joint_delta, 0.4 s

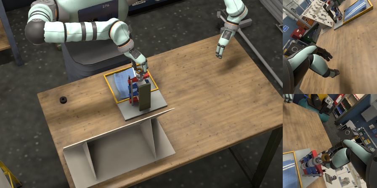R joints 124 46 -89 106 103 -69 83, 481 39 228, 0 -1 -100, 87 50 0, 20, tips 12 21 105, 17 55 106, 3 52 105. L joints 67 110 -77 98 158 -58 -51, 433 461 102, 0 0 -100, -64 77 0, 40, tips 13 -13 104, 18 -65 105, 3 -66 105. Torso joints 221. Base. Camera 1533 -394 1549, -56 24 -79, 40 92 -1

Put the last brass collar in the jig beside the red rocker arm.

R502482495498486499523485t501513497i500491497m500498499 L500500500500501500499499t500501500i500500500m500500500 B500500500
